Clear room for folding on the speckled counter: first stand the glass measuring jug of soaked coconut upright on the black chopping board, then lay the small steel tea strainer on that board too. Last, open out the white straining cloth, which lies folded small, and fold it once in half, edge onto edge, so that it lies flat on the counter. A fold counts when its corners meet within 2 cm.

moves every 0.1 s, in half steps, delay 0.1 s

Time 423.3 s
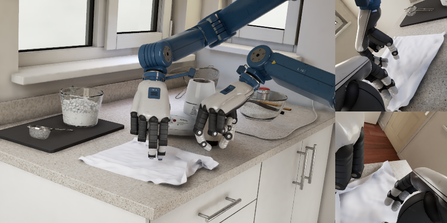C515 R500624616500599511499511401034t522539677i534595678m509594678r486557594l469556585e549545734 L544620625500600500592500540034t521461677i534406678m509406678r486443594l470444584e644565548

R410494502495534503500 L473498443500486500500e517518510
R410496502495536503500 L466498422500480500500e515516509
R412494502495536503500 L460498409499478502500e504504499
R410494502495536505500 L458498408499476502500e492492494
R408494503495536505500 L457500412499474502500e484484496
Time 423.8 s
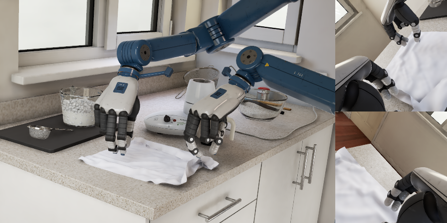C515 R475624616503600505467506406034t522539677i534594678m509594678r486557594l469556585e548549729 L535620606501600500585499553034t521461677i534406678m509406678r486443594l470444584e648569549

R410496502495536505500 L458504418498474500500
R424500501495530505500 L460508424498472500500e471474501
R449508501497522505500 L459510428499470502500e458456490
R473508501499512504500 L463510435499472502500e453448487
R492502500 L470506448500478500500e456450490
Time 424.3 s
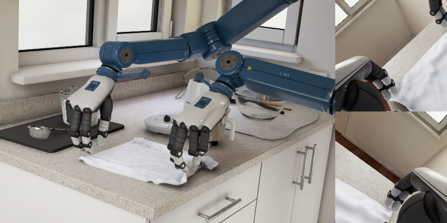C515 R456624616503600501445502417034t522539677i534594678m509594678r486557594l469556585e545554721 L524622587501600501570498571034t521461677i534406678m509406678r486443594l470444584e642562546

L481502468500486500500e468464498
L494498485e482482502
L501496498499498502500e491494504
R504498501
hold
